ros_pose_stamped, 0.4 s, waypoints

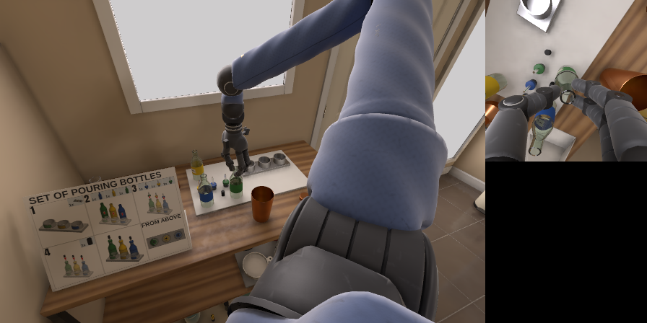R 497 -636 164, -1 0 -100, -99 17 1, 16, tips 0 -20 177, 15 18 178, -15 19 178. Base. Head -57 36. Camera 101 -83 703, 44 -67 -59, -84 -54 0
pose: {position: {x: 0.4973, y: -0.6363, z: 0.1644}, orientation: {x: 0.645, y: -0.764, z: -0.003, w: 0.004}}
gripper: {position: 0.0158}
thumb: {thumb_x: 0.0000, thumb_y: -0.0199, thumb_z: 0.1772}
index: {index_x: 0.0152, index_y: 0.0181, index_z: 0.1783}
middle: {middle_x: -0.0152, middle_y: 0.0188, middle_z: 0.1785}
base: {forward: 0.0000, left: 0.0000, turn_left: 0.000}
head: {pan: -0.995, tilt: 0.630}

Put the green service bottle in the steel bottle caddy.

pose: {position: {x: 0.4970, y: -0.6359, z: 0.1723}, orientation: {x: 0.645, y: -0.764, z: -0.003, w: 0.004}}
gripper: {position: 0.0000}
thumb: {thumb_x: 0.0000, thumb_y: -0.0121, thumb_z: 0.1736}
index: {index_x: 0.0152, index_y: 0.0133, index_z: 0.1764}
middle: {middle_x: -0.0152, middle_y: 0.0128, middle_z: 0.1763}
head: {pan: -0.992, tilt: 0.629}
